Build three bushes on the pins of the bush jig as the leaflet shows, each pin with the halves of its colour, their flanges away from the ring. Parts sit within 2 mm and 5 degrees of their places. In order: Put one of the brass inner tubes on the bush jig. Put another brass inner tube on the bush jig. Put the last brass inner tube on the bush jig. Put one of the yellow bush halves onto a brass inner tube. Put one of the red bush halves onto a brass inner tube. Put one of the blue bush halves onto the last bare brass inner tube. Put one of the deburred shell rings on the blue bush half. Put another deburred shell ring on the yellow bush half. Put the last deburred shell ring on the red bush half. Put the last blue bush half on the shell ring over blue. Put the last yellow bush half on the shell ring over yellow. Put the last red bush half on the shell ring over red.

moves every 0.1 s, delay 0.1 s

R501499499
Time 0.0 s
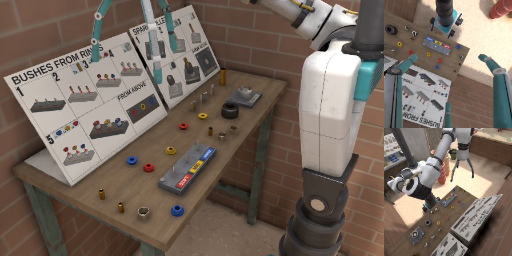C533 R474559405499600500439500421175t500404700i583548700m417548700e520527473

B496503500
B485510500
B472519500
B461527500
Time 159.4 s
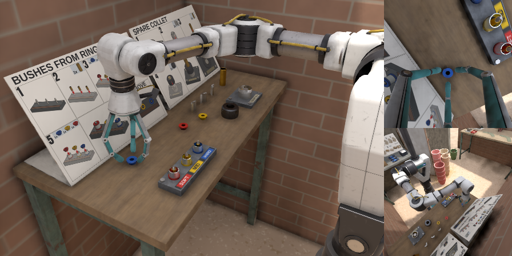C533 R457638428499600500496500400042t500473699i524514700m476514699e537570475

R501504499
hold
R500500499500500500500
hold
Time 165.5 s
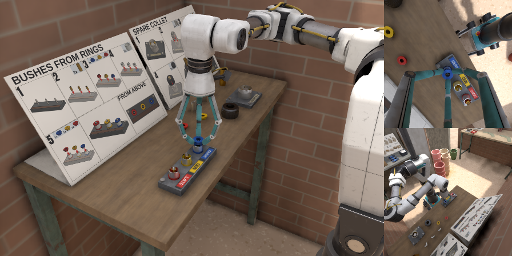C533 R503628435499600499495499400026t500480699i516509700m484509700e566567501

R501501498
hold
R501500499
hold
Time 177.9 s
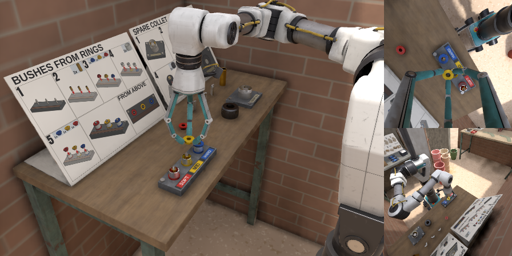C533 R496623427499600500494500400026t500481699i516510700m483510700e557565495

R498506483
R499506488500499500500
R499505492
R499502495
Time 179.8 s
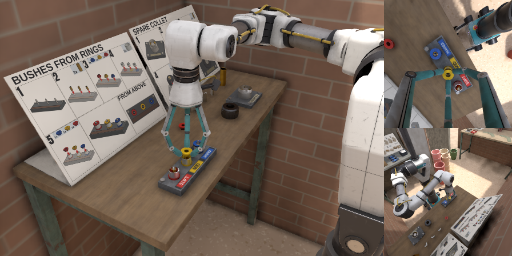C533 R495628422499600500495500400026t500481699i516510700m483510700e553568492

hold
hold
R500500499
R500501499
hold
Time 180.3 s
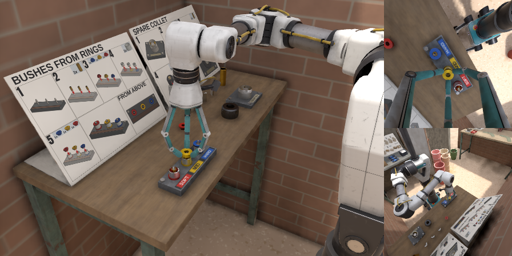C533 R495629421499600500495500400026t500481699i516510700m483510700e553568492

R500501499
hold
R500501498
hold
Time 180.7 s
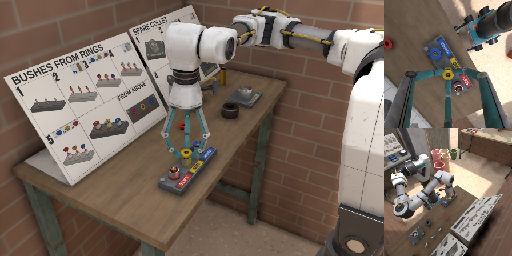C533 R495629422499600500495500400026t500481699i516510700m484510700e553568492

R501501498
hold
R501501499
hold
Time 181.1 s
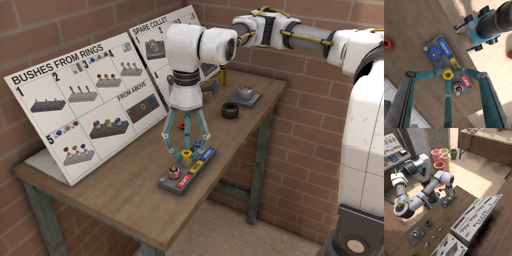C533 R495630421499600500495500400026t500481699i516510700m484510700e553569492

hold
hold
R500500498
R500501499
R500502499
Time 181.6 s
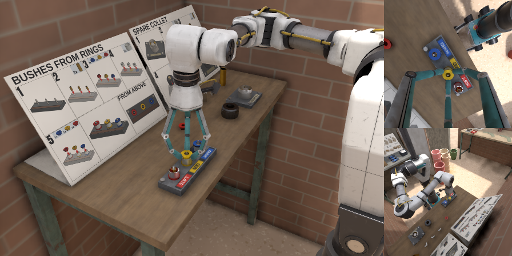C533 R495630422499600500495500400026t500481699i516510700m484510700e553569492

R500502499
R500502499
R500502498
hold
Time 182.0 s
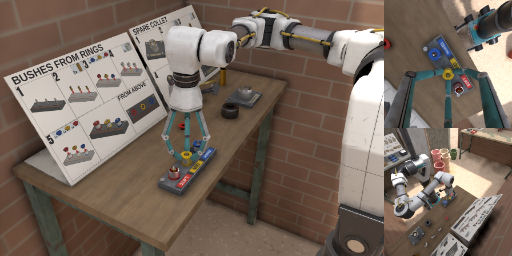C533 R495631422499600500495500400026t500481699i516510700m484510700e553569492

R500501499
hold
R501500498
R501500498
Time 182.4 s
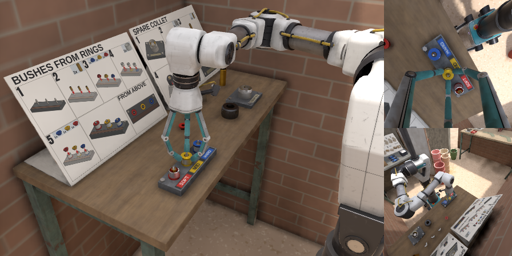C533 R495632422499600500495500400026t500481699i516510700m484510700e553570492

R501501498
Re502498502
R500501499
R500501499
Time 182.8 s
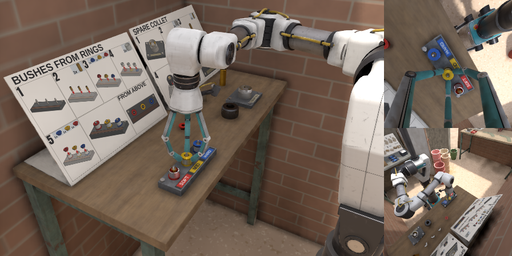C533 R495632421499600500495500400026t500481699i516510700m483510700e553570492

hold
R500499499
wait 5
Rt500499500i499498499
Ri499499500m503498499
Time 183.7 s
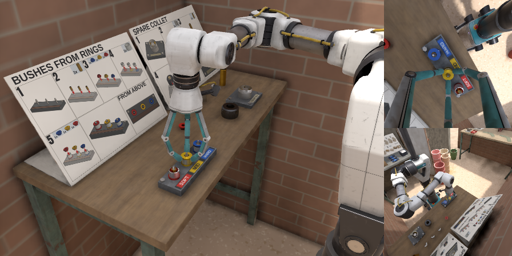C533 R495632422499600500495500400026t500481699i517510700m484510700e553569492

Rt500501500i499500500m499500500
Rt500501500i500501500m498501500
Rt500499500i501501500m498501500
Rt500498500i502501500m498501500
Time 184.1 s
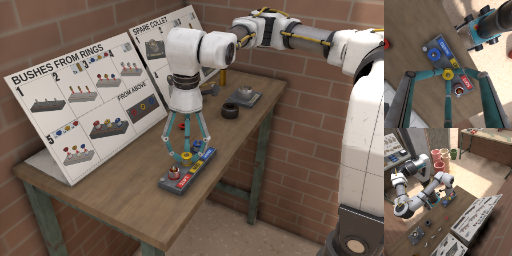C533 R495632422499600500495500400028t500480700i518511700m483511700e553569492

Rt500496500i503502500m497502500
Rt500494500i506504500m494503500
Ri505503500
Rt500497500
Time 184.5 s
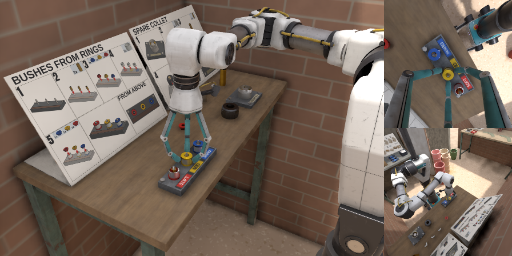C533 R495632422499600500495500400040t500474700i523514700m478513700e553569492

hold
R500498498
R500497498
R500494498
R500490499
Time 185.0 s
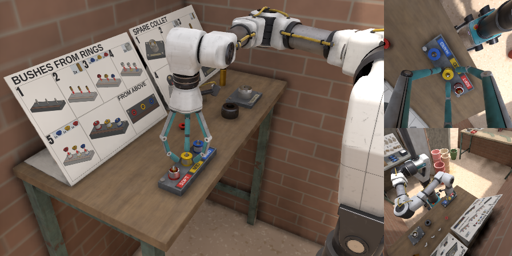C533 R495632421499600500495500400043t500472700i525515700m476514700e553569492

R500485502
R500481505
R499482512i500499499
R499486519
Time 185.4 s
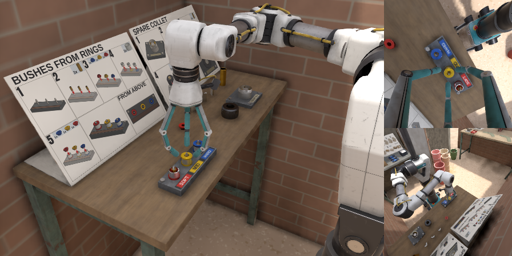C533 R495627423499600500495500400043t500472700i525515700m476514700e553567492

R498492527
R498497532
R498499536
R497499540
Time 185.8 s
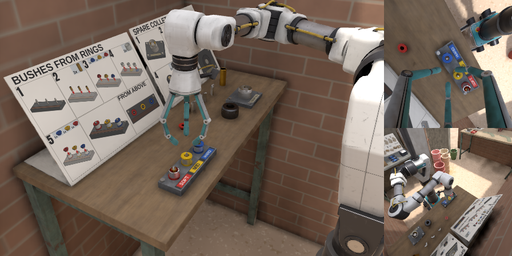C533 R494625432499600500495499400043t500472700i524514699m476514700e558565496

R497498542
R497498543
R497499544
R497500545
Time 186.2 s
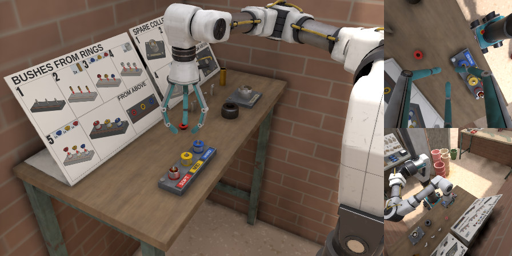C533 R493624446499600499495499400043t500472700i524514699m476514700e565566501

R497500545
R498500544
R498503541
R498507538501499500500e516502507
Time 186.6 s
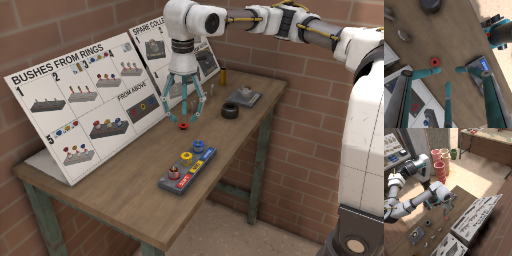C533 R492625461499600499495499400043t500472700i524514699m476514700e572567504

R497513531
R498520520
R499525509
R500526503
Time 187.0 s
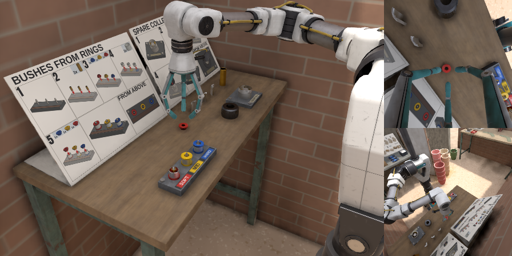C533 R492630471500600500496500400043t500472700i524514699m476514700e576568506

R500524500
R500520499
R500515498
R500510498
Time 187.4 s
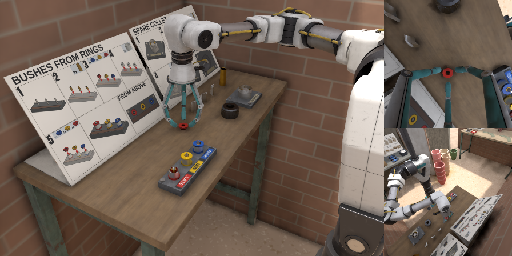C533 R491638472500600500496500400043t500472700i524514699m476514700e577573506

R500506499
hold
hold
hold
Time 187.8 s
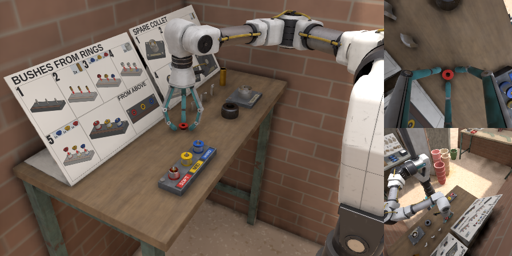C533 R491640472499600500496500400043t500472700i524514699m476514700e577574506

hold
R500498499t500502500i498499500m503498499
Rt500507498i493496498m509495497
Rt500502500i499500500m502498500
R500498499i500501501m498501501
Rt500497501
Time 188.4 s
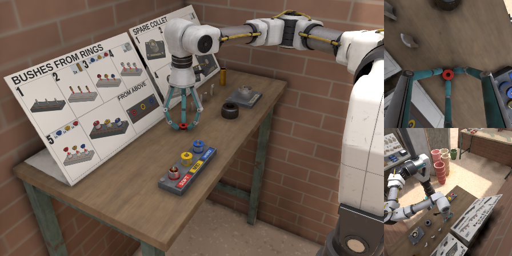C533 R491640472499600500496500400034t500476699i521512699m480511699e577574506

hold
hold
Rt500505500i496497500m504498500
hold
Rt500505500i495497500m505497500
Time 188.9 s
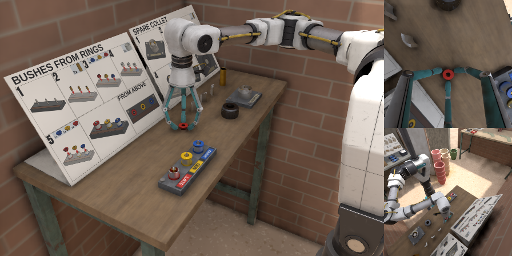C533 R491640472499600500496500400034t500477700i520512700m479512700e577574506

Ri496498500m504497500
Rm503498500
Ri495496499m504498500
Rt500502499i493495498m506497498
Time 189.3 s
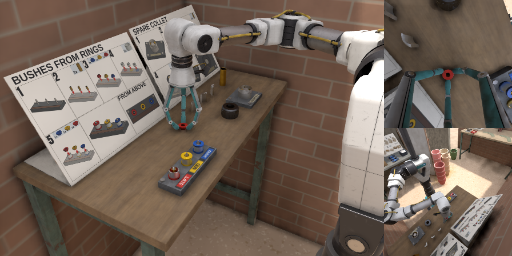C533 R491640472499600500496500400028t500479700i518510700m482510700e577574506

Rt500503499m508497498
Rt500505499
Rt500506499
Rt500507498i493497498
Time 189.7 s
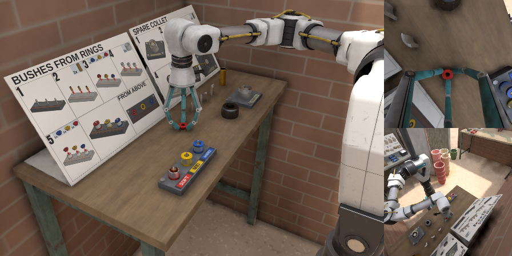C533 R491640472499600500496500400026t500479700i517509700m484510700e577574506

hold
hold
R501497499
R501495498
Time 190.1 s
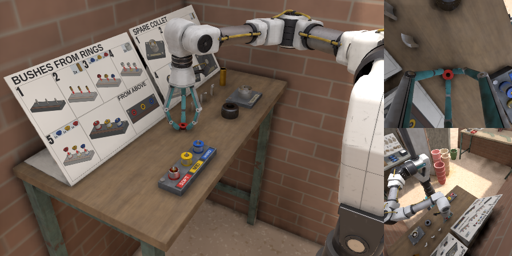C533 R491640472499600500496500400026t500480699i517510700m484510700e577574506

R501491498
R500488497
R500483498
R500480498
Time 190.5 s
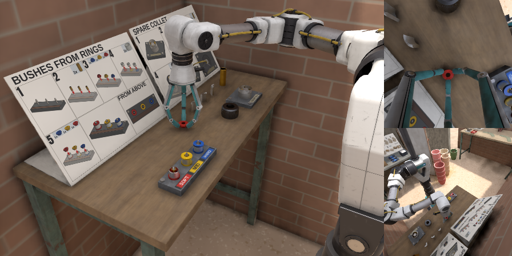C533 R492637472499600500496500400026t500480699i517510700m484510700e577573506

R500475498
R501472498
R500468495e498483500
R500467490
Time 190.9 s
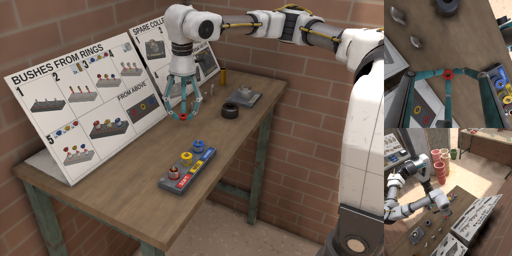C533 R491630472499600500496500400026t500480699i517510700m484510700e577570506

R499474478
R499483467
R499492459
R499496454
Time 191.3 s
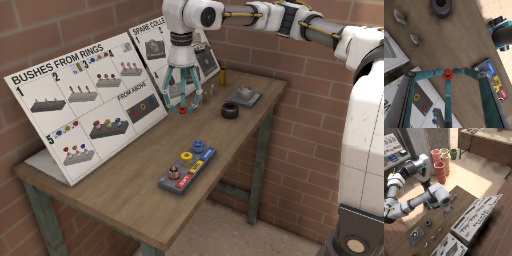C533 R491622465499600500496500400026t500481699i517510700m484510700e574565505

R498498452499500500500
R497498450
R497498450
R497499450e476496485
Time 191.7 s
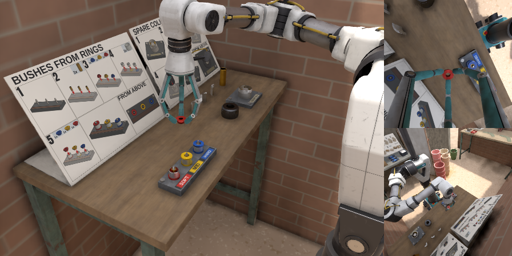C533 R490621450499600500496500400026t500481699i517510700m484510700e566565501

R497500451
R497501453
R498502454
R498502455
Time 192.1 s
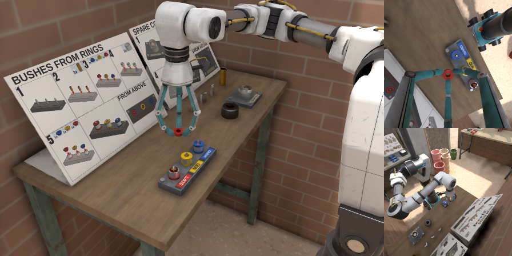C533 R489622434499600500496500400026t500481699i517510700m484510700e558563496

R499501457
R499501459
R499500463
R499501466
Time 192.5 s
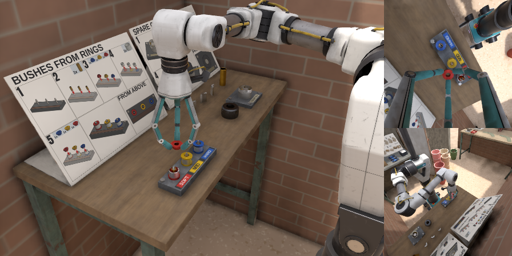C533 R488622420499600500496500400026t500481699i517510700m484510700e550563489

R499502470
R499504474
R499506479
R499507484
